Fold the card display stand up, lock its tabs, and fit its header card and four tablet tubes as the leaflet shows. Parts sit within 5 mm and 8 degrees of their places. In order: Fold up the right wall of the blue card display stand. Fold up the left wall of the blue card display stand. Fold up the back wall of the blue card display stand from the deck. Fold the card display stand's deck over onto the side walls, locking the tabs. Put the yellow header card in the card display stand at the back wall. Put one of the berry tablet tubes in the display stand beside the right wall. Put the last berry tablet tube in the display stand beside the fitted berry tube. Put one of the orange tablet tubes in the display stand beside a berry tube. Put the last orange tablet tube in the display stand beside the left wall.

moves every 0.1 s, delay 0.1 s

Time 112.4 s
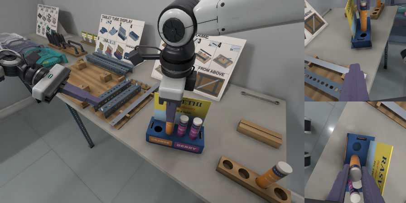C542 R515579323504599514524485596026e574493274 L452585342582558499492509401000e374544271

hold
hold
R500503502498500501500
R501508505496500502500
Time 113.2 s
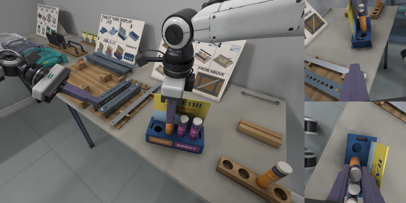C542 R516586326501600503525497597026e574500278 L452585342582558499492509401000e374544271

R502510502498500501500e498505503
R501506501499500500515
R501503501500500500508
R501501501500500500500
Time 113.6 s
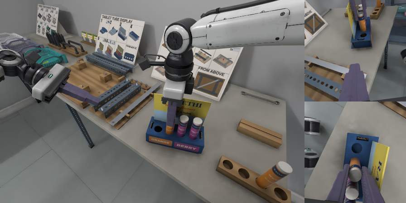C542 R517590327500600500525500597026e573504280 L452585342582558499492509401000e374544271

hold
R500501500
hold
hold
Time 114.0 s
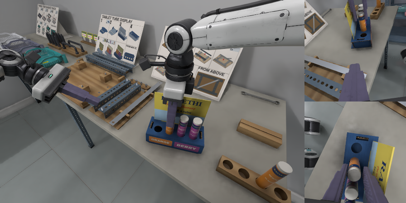C542 R517590327500600500525501597034e574504280 L452585342582558499492509401000e374544271

hold
R500492500
R500483500
R503472498500501500500
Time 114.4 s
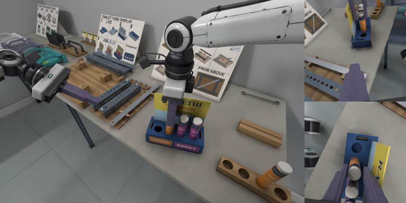C542 R517588327500600500525500597034e574503280 L452585342582558499492509401000e374544271

R510467494500502500500
R524477484500504500500
R537491475500506500500e537484478
R544499471500507500500e541486474
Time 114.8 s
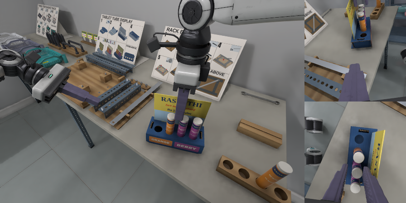C542 R527577321500600501530500595034e584496273 L452585342582558498492509401000e374544271

R545500470499507500500e542491472
R544499470499506500500e540495470
R543498470499507500507e538496468
R543498470499507499500e536499466
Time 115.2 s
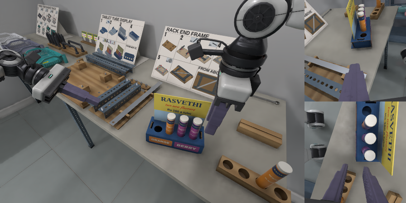C542 R544576310499600501538500592034e598493263 L452585342582558498492509401000e374544271

R544499471499507499514e534503465
R544500472499507499500e533506463
R543501472499507500523e532509462
R543501473499507500500
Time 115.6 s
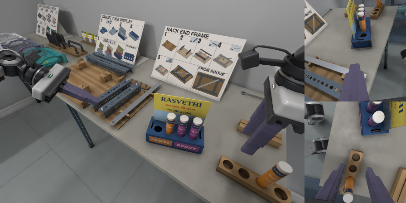C542 R563576298499600501548500588057e615494247 L452584342582557498492509401000e374544271

R541501475499506499500
R531501481499504499500
R520501487499503499500
R510501494
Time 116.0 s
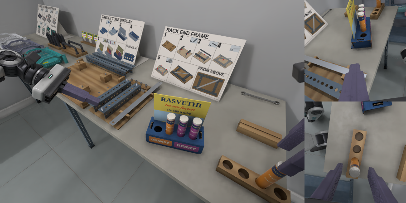C542 R578577288499600500555500584057e627501231 L452585342582558499492509401000e374544271

hold
hold
R501506499500500500496
R502513499500500500487
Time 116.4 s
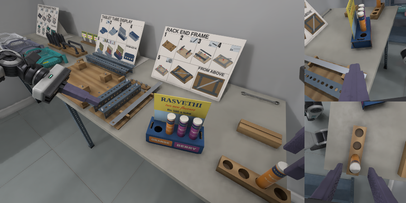C542 R580577288500600500556500583057e628502229 L452585342582558499492509401000e374544271

R502521499e504512504
R502525499500500500482e505515505
R502522499e504512504
R500515500
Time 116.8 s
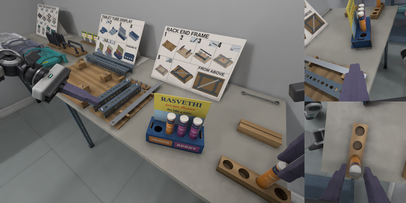C542 R581586287500600500556501583039e630507230 L452585342582558499492509401000e374544271

R500507500
R500502500
hold
R500500500500500500460
hold
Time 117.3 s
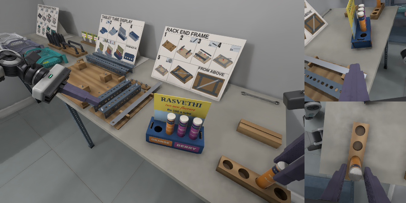C542 R581589287500600500556500583039e631508231 L452585342582558499492509401000e374544271

hold
hold
hold
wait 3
R500492501
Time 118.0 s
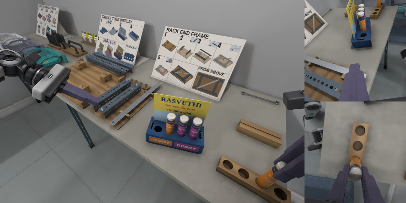C542 R581589287500600500556500583026e631508231 L452585342582558499492509401000e374544271

R499483501
R499469499
R497460500
R483467510500498500500
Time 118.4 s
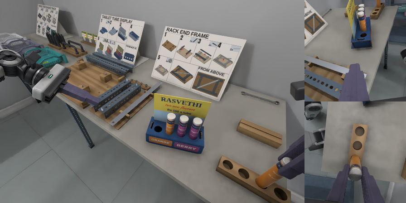C542 R580579287499600500556500583026e630505229 L452585342582558499492509401000e374544271

R467481521499495499500e476473531
R458493528499493499500e469475541
R456499530500493500500e468483542
R456500529501493501500e468489540
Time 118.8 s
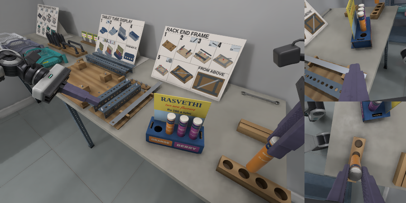C542 R568572294501600499550501586026e620496241 L452585342582558499492509401000e374544271

R456500528501492501500e468492536
R455500526501493501500e466495534
R454500524501493501500e465497531
R453501520501494501500e463499529
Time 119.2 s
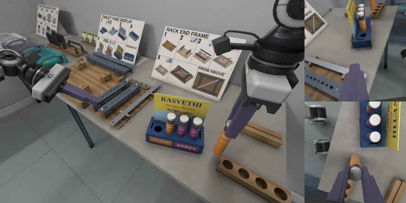C542 R548572306501600499541501591026e605493257 L452585342582558499492509401000e374544271

R453501517501494501500e462501526
R452501516501494500500e461502524
R452500516501495500500e459503522
R451499516501495501500e457505519
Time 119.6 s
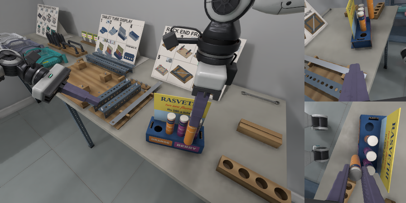C542 R524572314501600499531500595026e582493272 L452585342582558499492509401000e374544271

R453498517502495500500e458505515
R465499520508496498500e466500507
R480501523513498497500
R493506518511500498500
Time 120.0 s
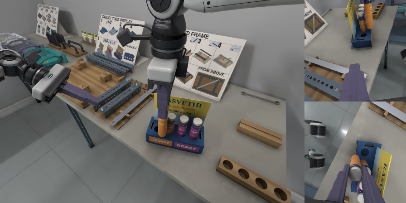C542 R507572322503600507524493597026e567494275 L452585342582558499492509401000e374544271

R499510511506500499500
R501508505
hold
R500500500
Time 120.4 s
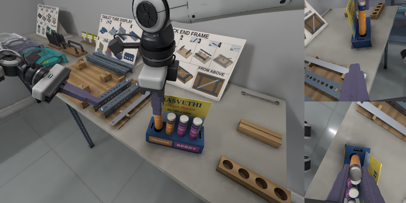C542 R506575326504599515524485596026e566494276 L452585342582558499492509401000e374544271

hold
hold
R500503499
R500507497
R500507497
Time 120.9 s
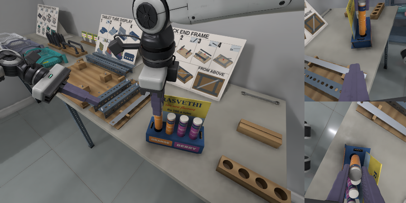C542 R506576326504599515524485596026e566494276 L452585342582558499492509401000e374544271

R499505498
R499504499
R500504500
R500502500499499501500
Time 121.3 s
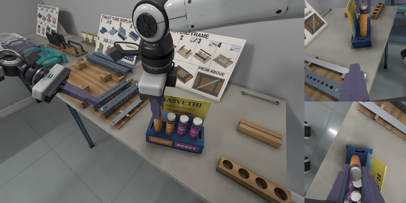C542 R505578325504599515524485596026e566495276 L452585342582558499492509401000e374544271

hold
hold
hold
hold
hold
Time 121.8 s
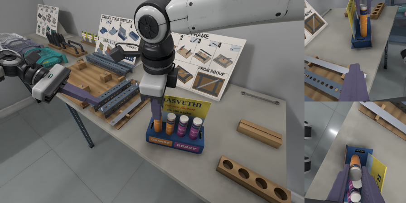C542 R505579325503599514523486596026e566496277 L452585342582558499492509401000e374544271

hold
R499499499
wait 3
R501504502498500501500
R501508504496500501500
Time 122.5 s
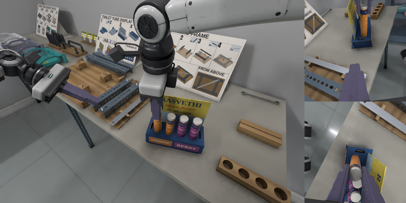C542 R505579325503599514523486596026e566496277 L452585342582558499492509401000e374544271

R502514506493501502500
R501518507492500502500
R501517507494500502500
R501513504496500501500
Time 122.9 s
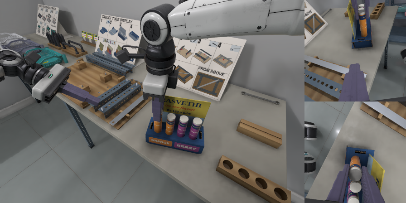C542 R506584328501600504524496597026e566503281 L452585342582558499492509401000e374544271

R500509502
R500506501499500500515
R500503501499500500508
hold
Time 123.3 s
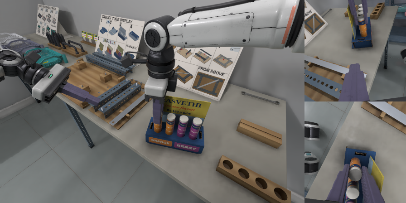C542 R506589329500600500524500597026e565507283 L452585342582558499492509401000e374544271

hold
hold
hold
hold
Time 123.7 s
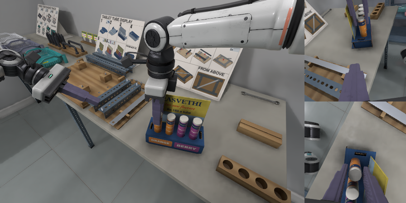C542 R506589329500600500524500597034e565507283 L452585342582558499492509401000e374544271

hold
R500492500e499493497
R501482499
R505469496
